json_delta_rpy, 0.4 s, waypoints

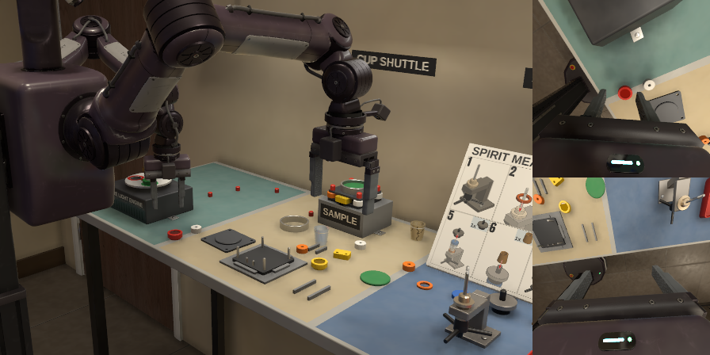R 362 -496 1119, 0 0 -100, 0 -100 0, 110. L 370 78 947, -1 1 -100, 89 -46 -1, 54. Base. Camera -415 -1157 1485, 64 70 -31, 74 -67 1

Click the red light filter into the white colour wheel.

{"right": {"position": {"x": -0.1, "y": 0.6, "z": 0.5}, "rotation": {"roll": 0.0, "pitch": -0.1, "yaw": 0.0}}, "left": {"position": {"x": -6.8, "y": -24.4, "z": -21.6}, "rotation": {"roll": -0.3, "pitch": -0.1, "yaw": -0.9}}, "base": {"forward": 0.2, "left": -0.2, "turn_left": 0.0}}
